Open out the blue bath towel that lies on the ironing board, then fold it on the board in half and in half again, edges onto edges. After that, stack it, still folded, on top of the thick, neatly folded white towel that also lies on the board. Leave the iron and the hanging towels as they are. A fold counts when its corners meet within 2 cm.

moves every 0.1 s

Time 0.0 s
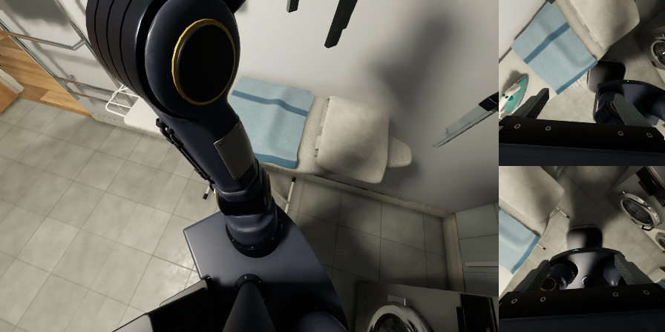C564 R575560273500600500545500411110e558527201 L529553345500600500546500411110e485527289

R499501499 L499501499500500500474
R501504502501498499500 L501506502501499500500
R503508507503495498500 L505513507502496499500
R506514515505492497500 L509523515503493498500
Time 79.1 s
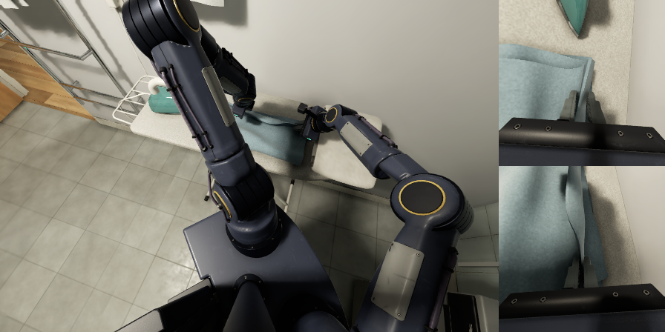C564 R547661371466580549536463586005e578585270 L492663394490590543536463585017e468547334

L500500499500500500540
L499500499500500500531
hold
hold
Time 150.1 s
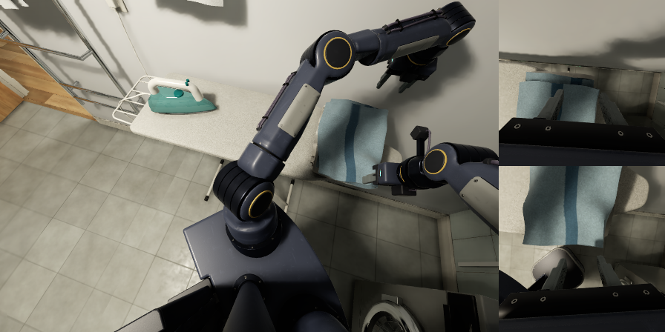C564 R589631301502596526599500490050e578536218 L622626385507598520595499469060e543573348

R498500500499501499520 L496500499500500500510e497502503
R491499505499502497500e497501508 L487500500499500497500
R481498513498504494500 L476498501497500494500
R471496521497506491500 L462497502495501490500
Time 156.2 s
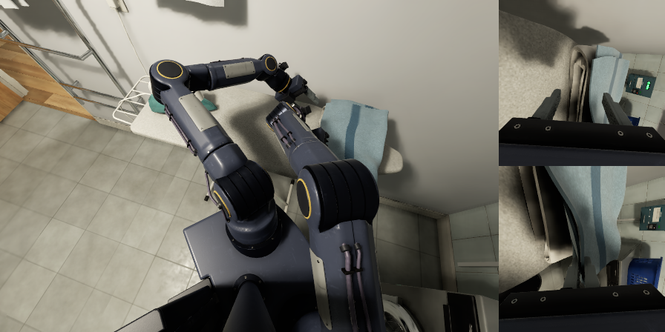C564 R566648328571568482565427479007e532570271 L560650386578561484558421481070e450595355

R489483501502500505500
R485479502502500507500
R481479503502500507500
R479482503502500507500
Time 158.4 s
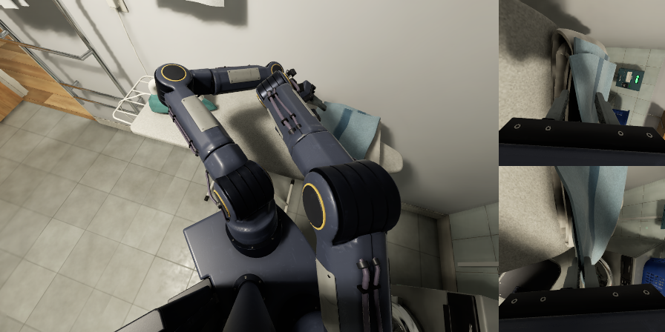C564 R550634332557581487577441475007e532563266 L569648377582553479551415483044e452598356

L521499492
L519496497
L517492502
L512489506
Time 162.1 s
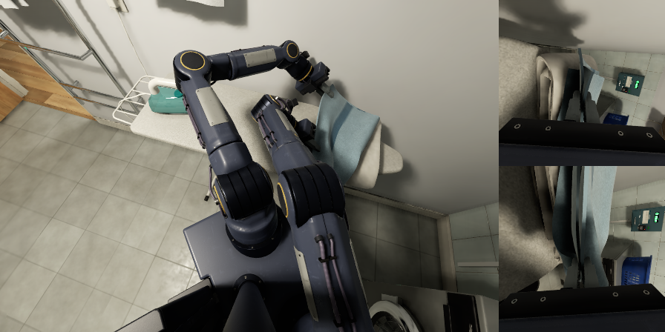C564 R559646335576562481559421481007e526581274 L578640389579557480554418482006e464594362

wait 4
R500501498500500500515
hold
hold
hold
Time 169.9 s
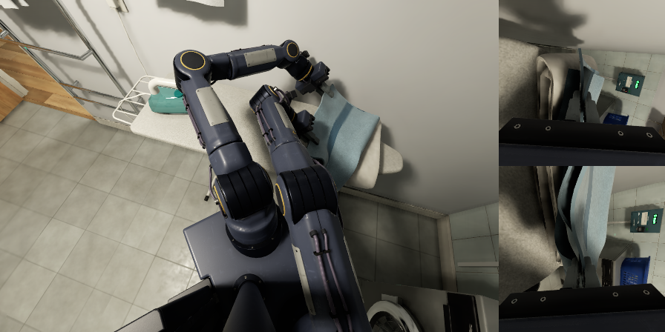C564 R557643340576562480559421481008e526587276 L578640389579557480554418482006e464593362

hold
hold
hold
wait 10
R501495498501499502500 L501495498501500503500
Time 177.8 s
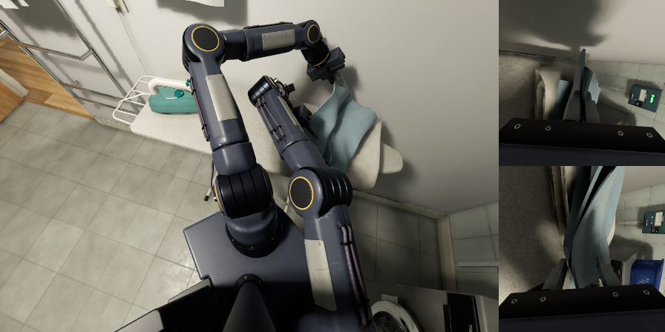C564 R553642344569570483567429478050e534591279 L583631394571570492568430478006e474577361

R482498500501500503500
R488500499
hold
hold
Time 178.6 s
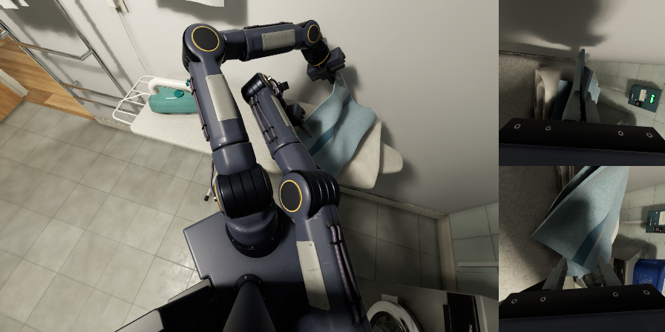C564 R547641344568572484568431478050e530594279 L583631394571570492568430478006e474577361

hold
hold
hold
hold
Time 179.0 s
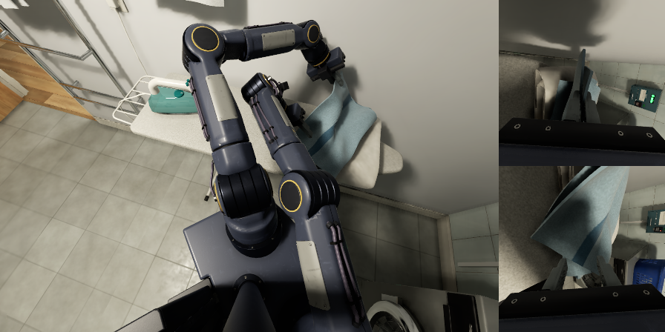C564 R547641344568572484568431478050e530594279 L583631394571570492568430478006e474577361

hold
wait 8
R500500498e502506502
Re504508502
hold
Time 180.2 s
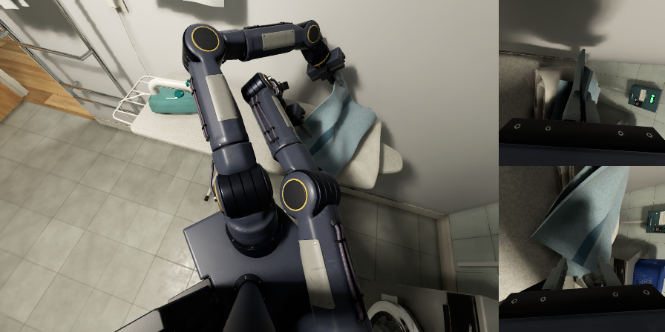C564 R547641345567572483569431478050e531596279 L583631394571570492568430478006e474578361

Re502505501
hold
R499501497500500500525e503508502 L499500499
R495502499502499501500e505502501 L495500499501500502500
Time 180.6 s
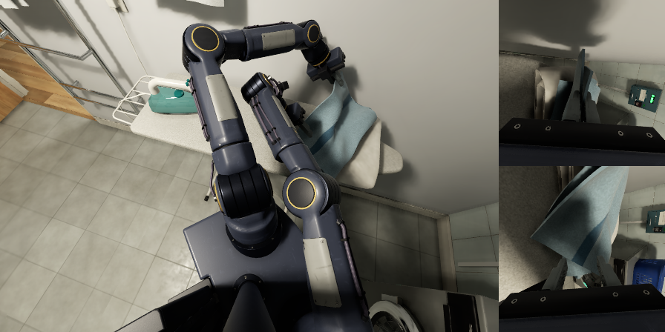C564 R547641345568572484569431478050e533598280 L583631394571570492568430478006e474577361

R490503500504497502500 L489500499501500504500
R482502501507495502500 L482500498502500508500
R475504503509493504500 L477501499504500511500
R473507504510493504500 L474501498504500511500
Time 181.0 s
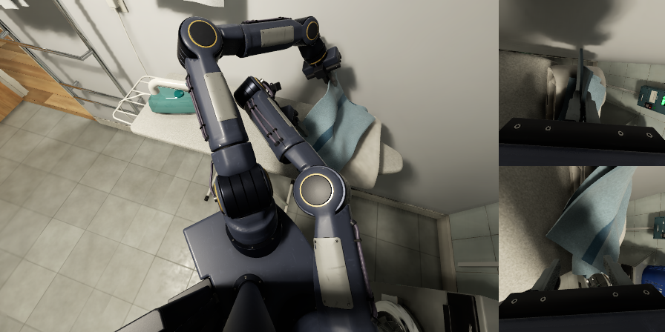C564 R540643346566575495573435477075e537593279 L577631394563577495574438476006e473572358

R473511504510493504500 L474502498504500510500
R476514504509494504500 L476502498504499509500
R480514504508495503500e503504501 L478503497504499508500
R485512503507496502500e503507502 L481502497504499506500
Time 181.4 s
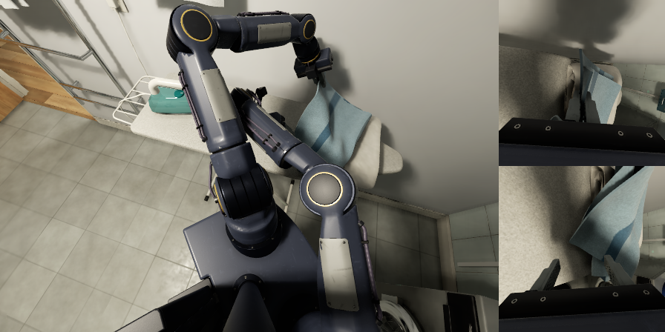C564 R530647349562578511578442475075e539591279 L567632394553585500582449473006e472564352

R489510502505497501500e502507501 L485502497503500505500
R494505500e500505500
R497503499 L497501498
R499501499
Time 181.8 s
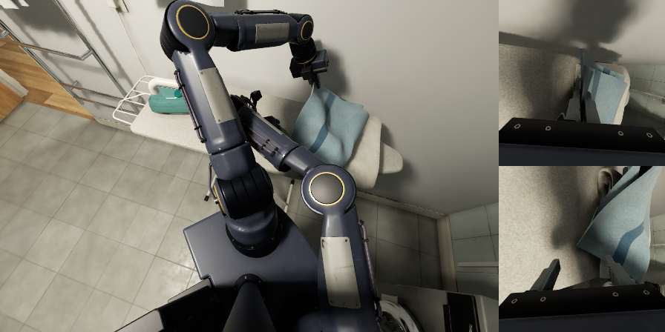C564 R527650350561578516579444474075e540593280 L563632394550587502584453472006e471561350

hold
hold
hold
L500500499
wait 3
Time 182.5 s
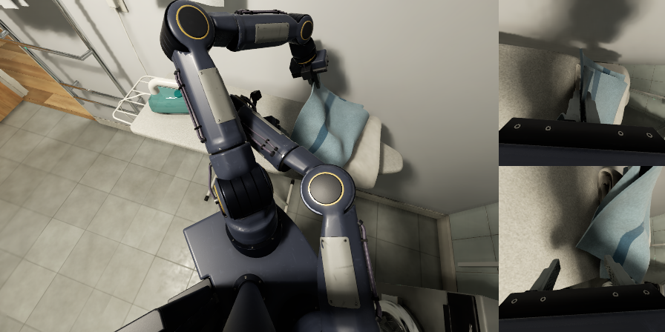C564 R527650350561578516579444475075e539593280 L563632394550587502584453472006e471561350

R502498492501500504500
R505496484502500508500
R509493476503500512500
R510491470504500515500 L501498498
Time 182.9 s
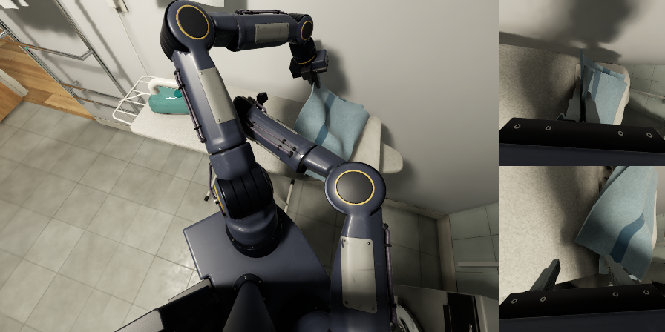C564 R529648344552583518584453473075e552588278 L563632394550587502584453472006e471561350

R511489468504501516500 L506492495501500501500
R512489468503501517500e556489481 L513484493501500502500
R516489468503501517500e558495477 L522474489501500503500e517490498
R520489469503501517500e557497472 L529466487501500503500e522489498
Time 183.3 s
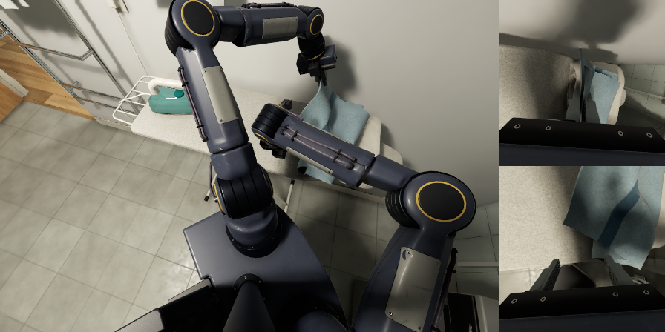C564 R534643331531592523593476470075e577582269 L568626391548588503585455472006e475558350

R524490471503500517500e556500467 L532463485501500503500e525488498
R527490472503500517500e556504462 L533464484501500503500e527490499
R529490473503500517500e553509458 L535469483501500503500e529494501
R530490473503500517500e550512454 L538473481501500503500e532498503
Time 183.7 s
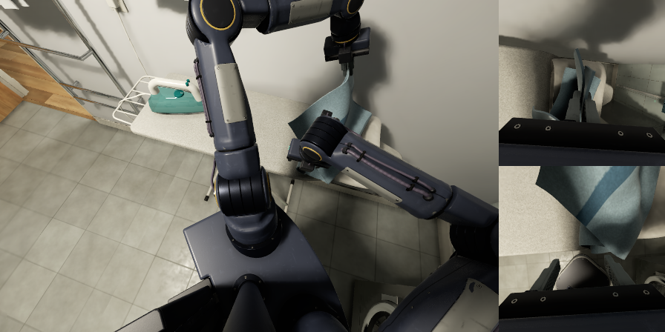C564 R545638319507596528595502470075e601583253 L583611385544590504587459471006e486554349

R530490474504500516500e545516451 L541479479
R530490474504500516500e539519450 L542484478501500501500
R528490476503500515500e532520452 L543486478501500501500
R525491478502500514500e525521457 L545486477501500502500
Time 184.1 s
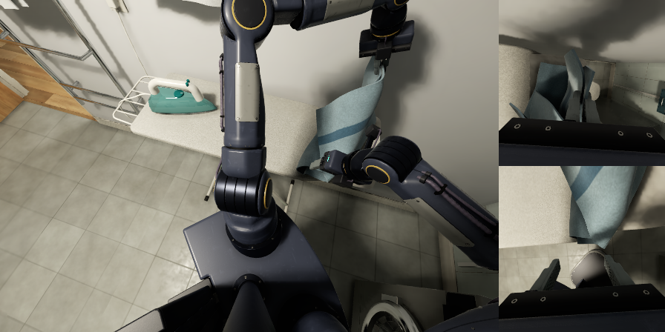C564 R556634310487593533593524470075e618591231 L599604378542591505587461471006e502555351

R518494483502500510500e516517468 L544490477
R513496488502500507500 L544493477
R506498493 L545498477
R502500497500500501500 L546502477
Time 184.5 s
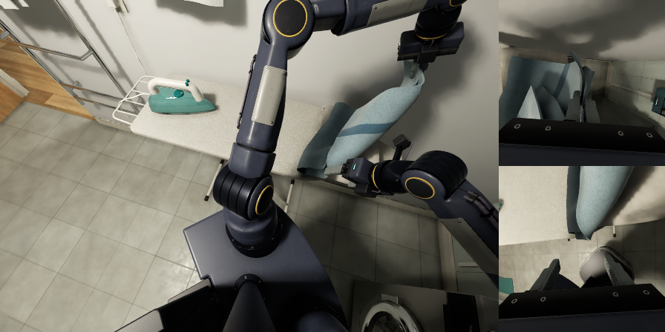C564 R564631304474589536588538472075e623597220 L621599367540591505588463471006e521559350

L545505478
R499500499 L545508478
L541518480
L532529483e532520493
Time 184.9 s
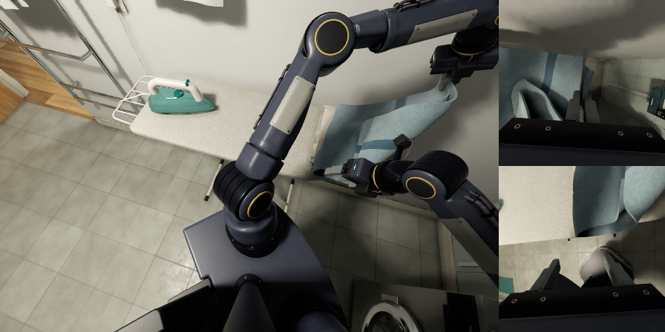C564 R564631303474589536588538471075e623597220 L640604358540591505588463471006e540565344

L518541489e516520503
L507547494
L501548496
L499541497
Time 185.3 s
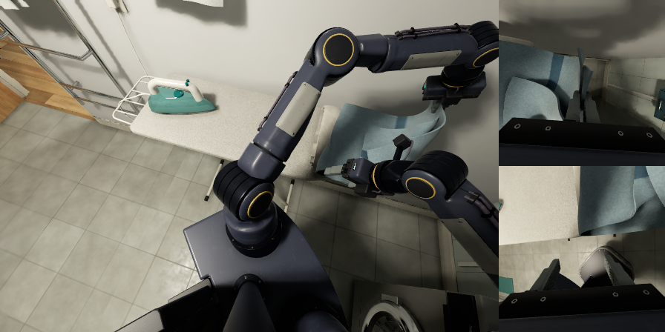C564 R564631303474589536588537471075e623597220 L646623355541591505588462471006e543572347

L499533497
L499524497
L499512498
hold
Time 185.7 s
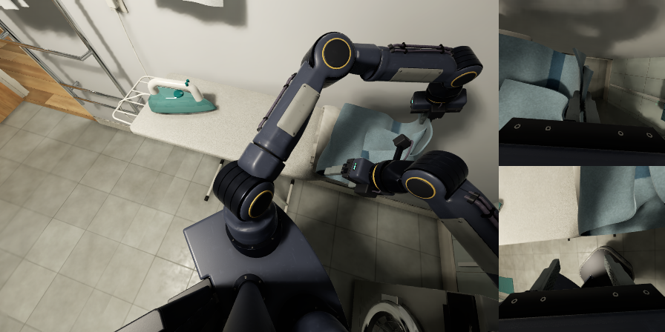C564 R564631303474589536588537471075e623597220 L646633354541591505588462471006e543575348

hold
L499500499
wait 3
R499501500
hold
hold
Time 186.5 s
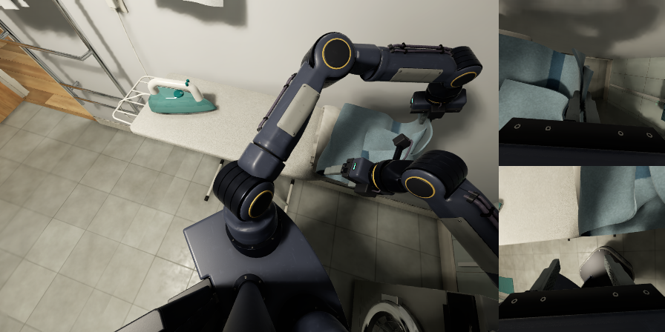C564 R564631304474589536588537471075e623597220 L646633354541591505588462471006e543575348

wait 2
R499501499500500500487 L499501499500500500540
L499501499500500500540
L499500499500500501540
L499500499500500501540
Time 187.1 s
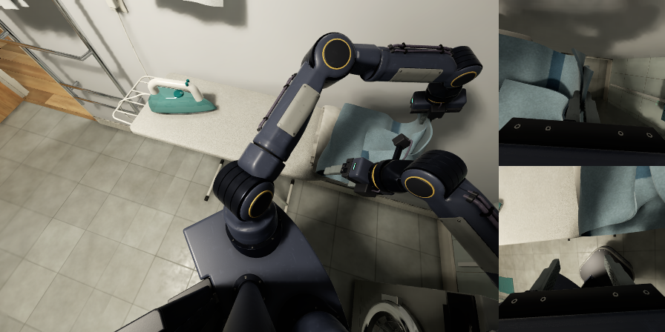C564 R564631304474589536588537471075e623597221 L646633354541591505588462471011e544575348

L499500499500500500540
L499501499500500500540
L499500499500500500529
hold
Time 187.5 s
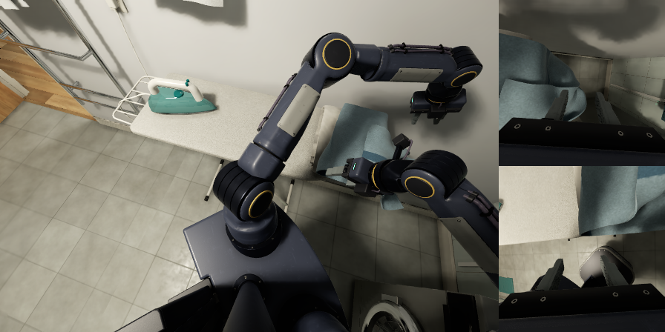C564 R564631304474589536588537471062e623597221 L646634354540591505588463471046e544575348

hold
hold
hold
hold
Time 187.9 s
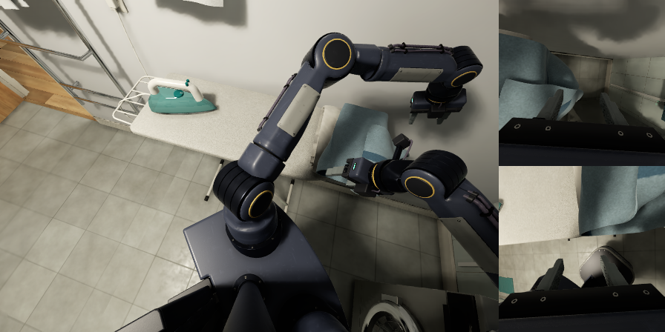C564 R564631304474589536588537471062e623597221 L646633354540591505588462471062e544575348

hold
hold
L498495499
L496485500e498497500
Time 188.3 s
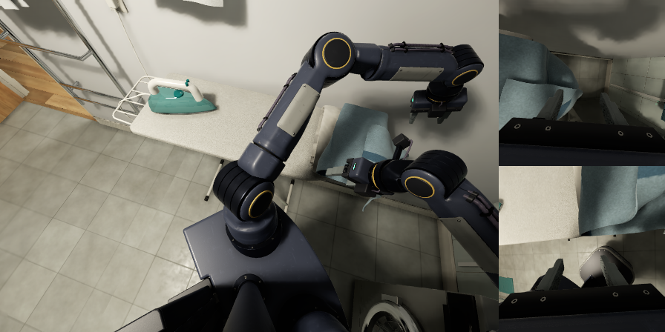C564 R564631304474589536588538471062e623597221 L646633354540591505588463471062e543574348

L493473501e495491499
L488463504e491485497
L479465507500500499500e481483502
L468476513499500497500e467484510
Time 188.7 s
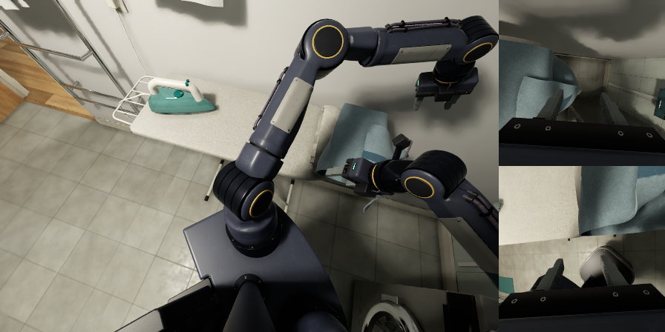C564 R564631304474589536588538471062e623597221 L639618357542591505587461471062e538569349

L461489518498500496500e457488515
L458499521498500495500
R499500501499500499500 L458505521497500495500
R497500503498500496500 L457506520497501496500
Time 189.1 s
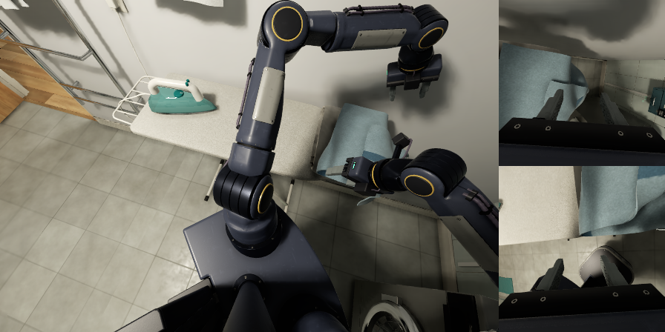C564 R563631304475590535589536471062e623596221 L621617367548588502584454473062e518564355

R494500507496500491500 L457506521498501496500
R491499511494500487500 L456505521498501495500e455501507
R490497514493500485500 L456505521497500495500e455503505
R490497515493500485500 L456506521497500495500e458504503
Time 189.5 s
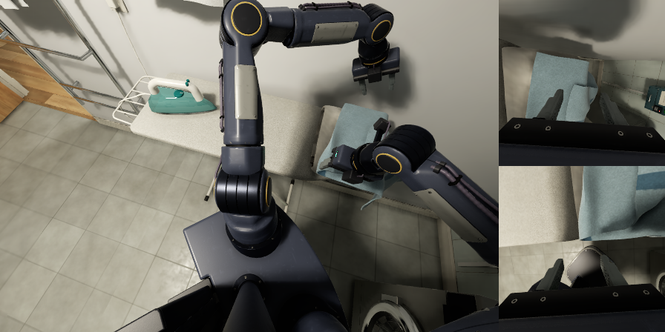C564 R560630310492596526594516469062e616587233 L603619376554584498581447474062e498563357

R490497514494500485500 L459509520498501495500e460508502
R490497513494500485500 L461515518497501494500e461514503
R491496513494500485500 L465522515496501493500e463522506
R491497513494500485500 L470530513495501491500
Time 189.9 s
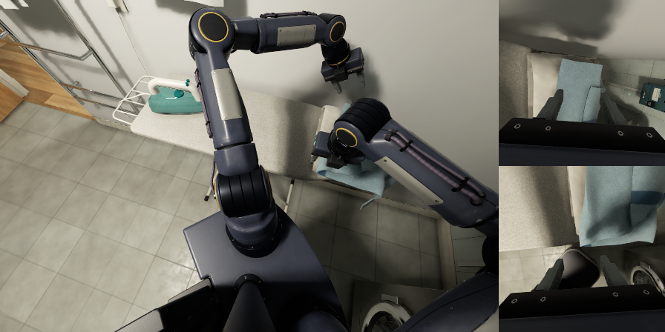C564 R557629316514598517595492469062e603578247 L587627384562578493575438475062e480569359

R491498513493500485500 L474535510495502490500
R491500513493500485500 L478534508495502491500
R492503512494500485500e460489524 L483527505496501492500
R492506511493500485500e456488522 L488521504497501494500
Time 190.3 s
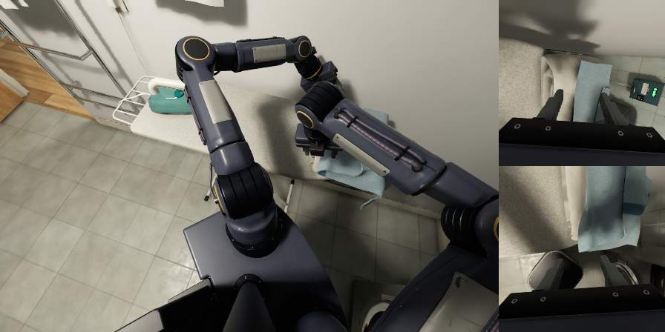C564 R553629322535593507590468471062e587573259 L579640388572568487565427479062e468584362

R492509511493501485500e454492522 L492513502498501497500
R492514512493501485500e453498522 L496506500
R492518511493501485500e452503521
R492520510493502485500e449506519
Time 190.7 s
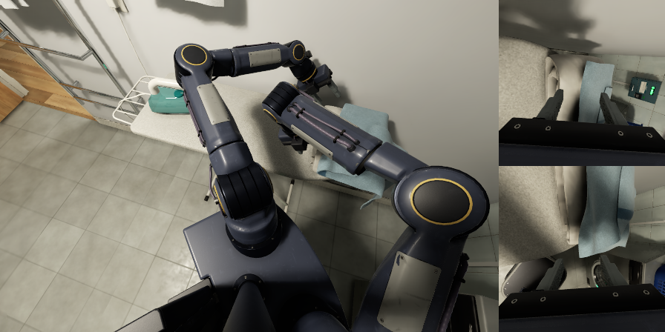C564 R550634327553585497582448474062e568572268 L577642388573567485564426479062e466589362

R494520510494502486500e451510517
R494519509495501487500e455515514
R495516507495501489500e462518511
R496512505496501492500e470516508
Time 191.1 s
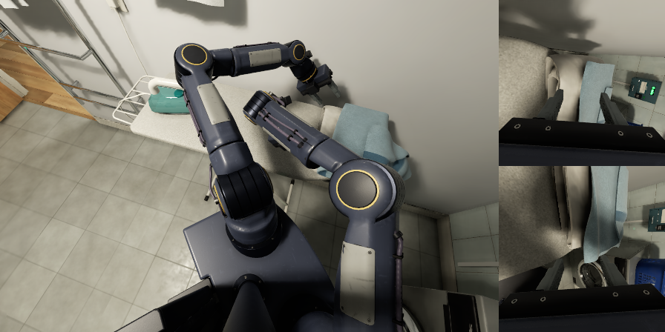C564 R548642331568573488569432477062e549578275 L577642388573567485564426479062e466589362

R498507503498500495500e482509504
hold
hold
hold
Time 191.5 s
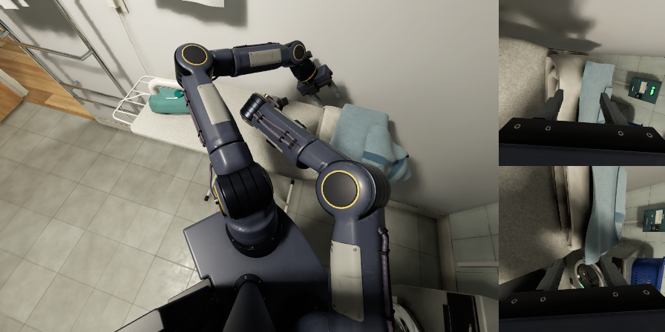C564 R548644333571569486566428479062e544580276 L578643388573567485564426479062e466589362

hold
R501504493499501499528e498498498
R504508487498502499500e497495498
R507512481497503498500
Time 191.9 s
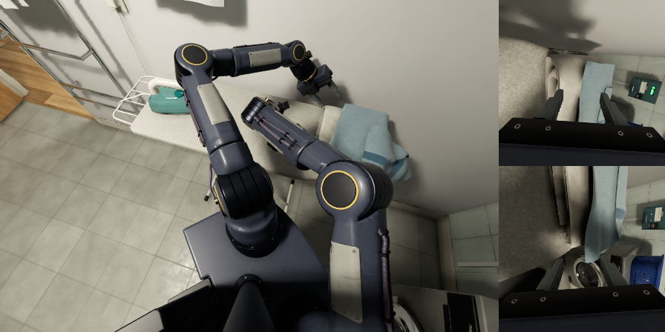C564 R549646329571568483565427479062e544579275 L577642388573567485564426479062e466589362

R510514477496503497500
R514516476496503497500
R516516478497503498500
R521515482
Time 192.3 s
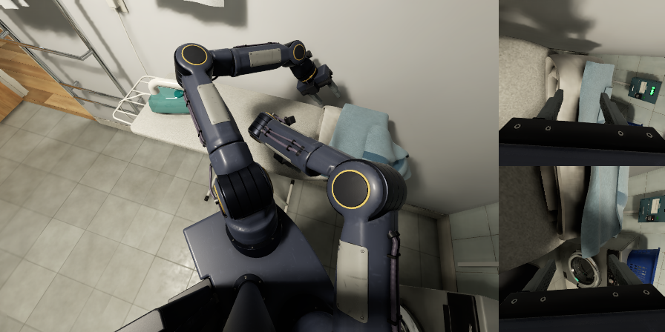C564 R555653320573564477561423480090e548578275 L577642388573567485564426479062e466589362

R524512487
R527508489
R528502489
R526496490
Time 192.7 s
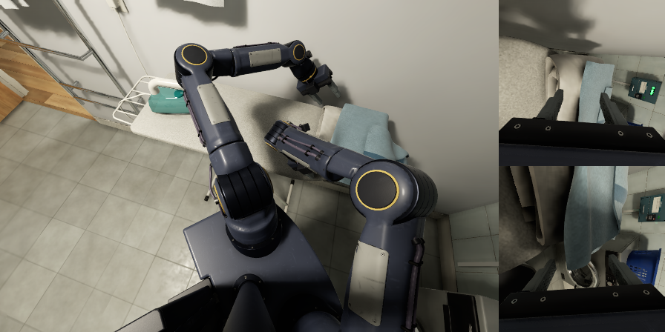C564 R566655316573564477561423480090e556575273 L577642388573567485564426479062e466589362

R520489493e517490492
R511480496
R503475500
R501479508
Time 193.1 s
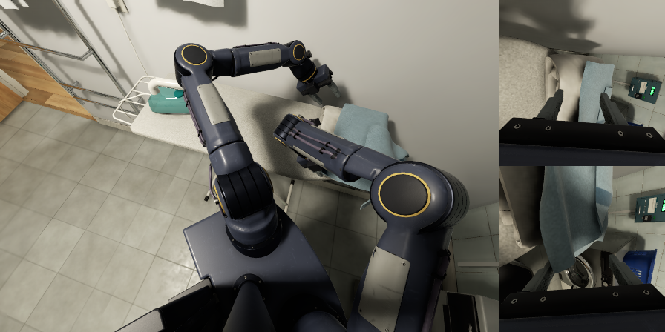C564 R571646315573565477562424480090e561570269 L577642388573567485564426479062e466589362

R503488515
R504495516
R503498512
R501499505
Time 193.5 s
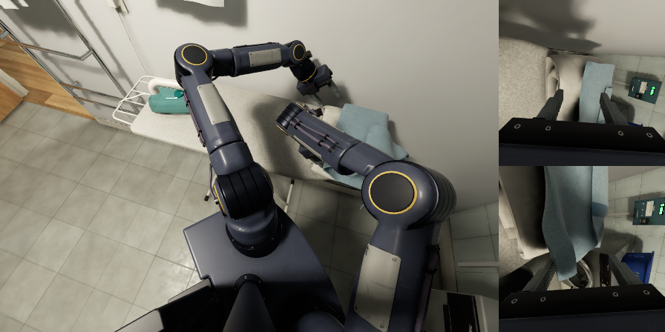C564 R573644322573565476562424480090e559572271 L577642388573567485564426479062e466589362

R500499501
hold
hold
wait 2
R499500499499500497500
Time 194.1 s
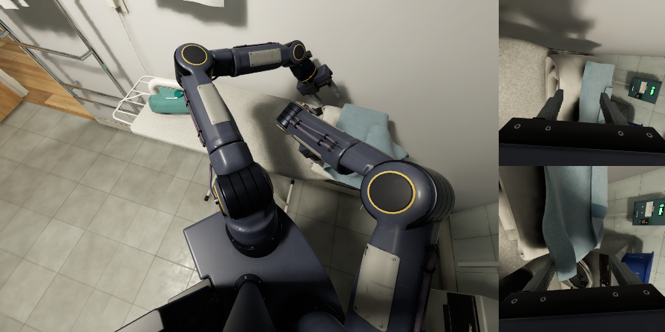C564 R573644322573564477561423480090e559572271 L577642388573567485564426479062e466589362

R498499499498500493500
R496499499497500490500
R496498500496501487500e470510507
R497497500496500485500e465511508
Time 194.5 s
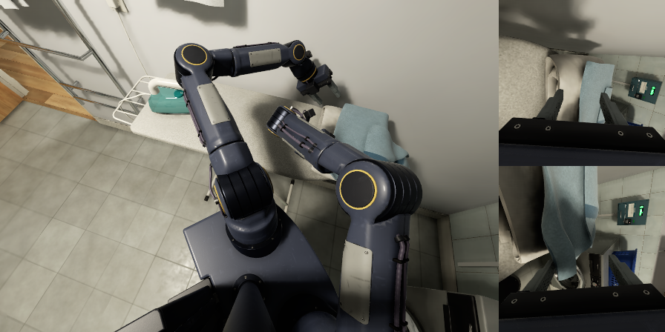C564 R572643322581553474550415484090e551575274 L577642388573567485564426479062e466589362

R498497499496500486500e467511506
R500499498496500487500
R500499498496500488500e475513504
R500499498497500491500
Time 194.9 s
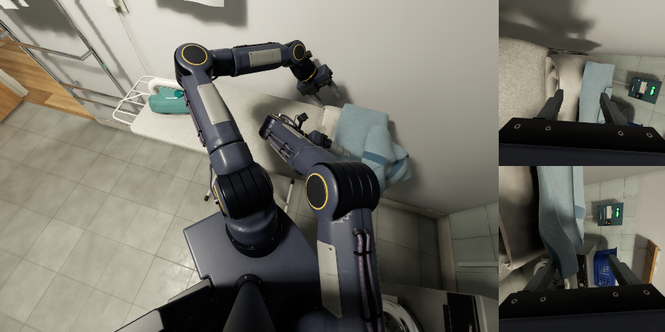C564 R572642322590532471531405490090e539581276 L577642388573567485564426479062e466589362

R500499498498500493500e484507500
hold
hold
hold
hold
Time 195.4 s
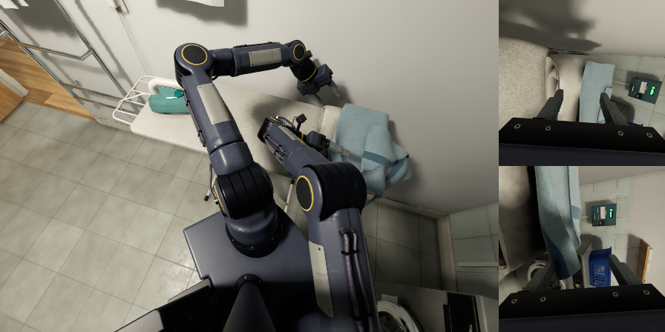C564 R572641322591528470527404492090e535582276 L577642388573567485564426479062e466589362

R499500499
hold
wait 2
R501502498501500503474
R502503498503500507500
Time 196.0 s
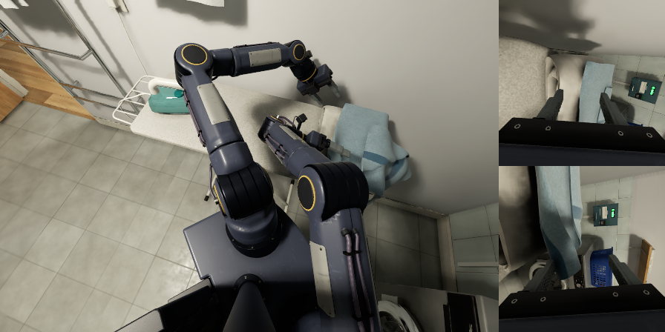C564 R572642322590531470530405491089e536582276 L577642388573567485564426479062e466589362

R503504498504500512500
R504505497505500515500
R504506497506500517500
R502506498506500517500
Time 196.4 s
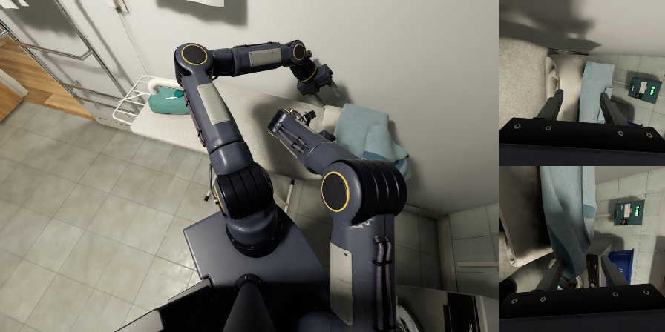C564 R574644322581552474550415484064e543573273 L577642388573567485564426479062e466589362

R501506498505500515500
R501505498504500514500
R501504498503500511500
R500503498503500508500
